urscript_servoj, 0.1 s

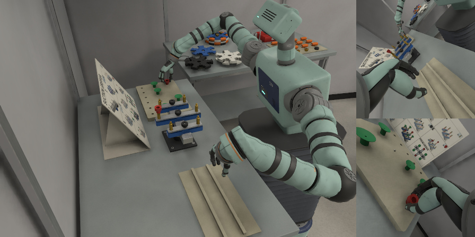R joints 102 108 -112 103 124 -34 -11, 489 -462 21, 0 0 -100, 94 34 0, 21, tips 14 22 105, 17 56 106, 2 55 105. L joints 39 82 -1 99 157 -115 -14, 442 355 140, 1 0 -100, -13 99 0, 36, tips 13 -15 104, 18 -64 105, 3 -63 105. Torso joints 180. Base. Camera 656 911 750, -13 -80 -58, -98 18 -3
servoj([1.7812, 1.8867, -1.9524, 1.7987, 2.1627, -0.5951, -0.1841]) # right
rq_move(187) # right
set_thumb([0.014, 0.022, 0.105]) # right
set_index([0.017, 0.056, 0.106]) # right
set_middle([0.002, 0.055, 0.105]) # right
servoj([0.6782, 1.4271, -0.0153, 1.7299, 2.7428, -2.0072, -0.2514]) # left
rq_move(142) # left
set_thumb([0.013, -0.015, 0.104]) # left
set_index([0.018, -0.064, 0.105]) # left
set_middle([0.003, -0.063, 0.105]) # left
set_torso([0.180])
set_base([0.000, 0.000, 0.0000])

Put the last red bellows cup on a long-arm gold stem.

rq_move(234) # right
set_thumb([0.014, 0.033, 0.103]) # right
set_index([0.017, 0.050, 0.104]) # right
set_middle([0.004, 0.051, 0.104]) # right
rq_move(141) # left
